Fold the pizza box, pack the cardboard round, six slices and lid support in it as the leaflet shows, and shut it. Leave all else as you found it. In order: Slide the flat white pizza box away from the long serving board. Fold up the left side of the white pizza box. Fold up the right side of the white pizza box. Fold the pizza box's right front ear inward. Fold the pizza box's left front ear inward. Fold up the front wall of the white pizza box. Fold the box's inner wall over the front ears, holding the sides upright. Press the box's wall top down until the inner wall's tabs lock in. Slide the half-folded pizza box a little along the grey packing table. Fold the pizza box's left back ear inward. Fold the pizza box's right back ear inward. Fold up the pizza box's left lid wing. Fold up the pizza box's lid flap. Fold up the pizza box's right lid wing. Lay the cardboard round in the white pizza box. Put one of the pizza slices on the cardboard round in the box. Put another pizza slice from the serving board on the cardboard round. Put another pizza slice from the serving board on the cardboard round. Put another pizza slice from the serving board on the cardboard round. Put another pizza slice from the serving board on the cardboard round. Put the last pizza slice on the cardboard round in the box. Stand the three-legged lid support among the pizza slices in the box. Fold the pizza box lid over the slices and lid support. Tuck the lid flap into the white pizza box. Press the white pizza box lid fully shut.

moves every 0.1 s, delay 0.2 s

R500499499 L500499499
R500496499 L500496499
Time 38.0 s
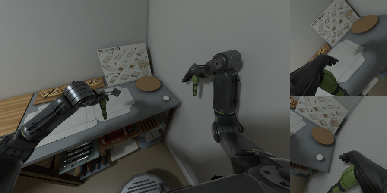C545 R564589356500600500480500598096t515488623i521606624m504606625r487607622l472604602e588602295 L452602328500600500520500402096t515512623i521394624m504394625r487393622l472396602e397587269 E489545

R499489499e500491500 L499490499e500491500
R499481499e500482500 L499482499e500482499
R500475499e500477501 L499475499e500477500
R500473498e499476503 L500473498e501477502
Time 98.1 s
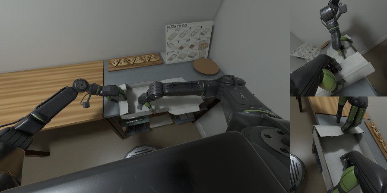C557 R504645322520596483428526564070t515490623i515608623m506544575r490540566l478539560e588580312 L462634329526596506406527478028t515475625i521432625m504431625r488431622l472429609e392589258 E487556

Ri505499501
hold
Ri505498502
hold
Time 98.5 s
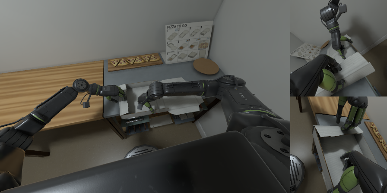C557 R504645322520597483428526564071t515490623i515608623m506544575r490540566l478539560e588581312 L462634329526596506406527478028t515475625i521432626m504431625r488431622l472429609e392589258 E487556

Ri505497501 Li500498500
Ri505497502 L500502498
hold
Ri505496502
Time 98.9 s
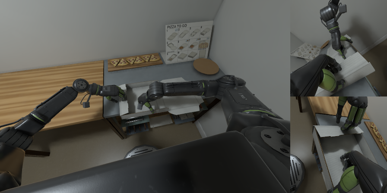C557 R504645322520597483428526564071t516490623i515608623m506544575r490540566l478539560e588581312 L462634329526596506406526478028t515475625i521432626m504431625r488431622l472429609e392589258 E487556

Rt494503500
Ri505495502 Li501498500
hold
hold
Ri505494502
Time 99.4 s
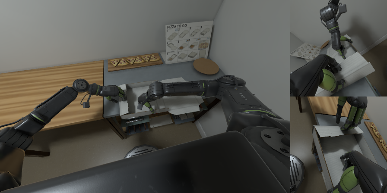C557 R504645322520597483428526564070t515490623i515607623m506544575r490540566l478539560e589580311 L462634329526596506406526478028t515475625i521431625m504431625r488431622l472429609e392589258 E487556

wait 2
Ri505493503
hold
Ri505492503 Li500499501
Ri505490503
Ri505489503
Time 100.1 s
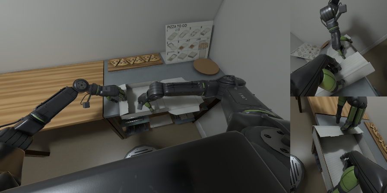C557 R504645322520597483428526564070t515489622i516606623m506544575r490540566l478539560e589581311 L462634329526596506406526478028t515475625i521431625m504431625r488431622l472429609e392589258 E487556

Ri505488503
Ri504487504
Ri503486504
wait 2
L502505499499501504500
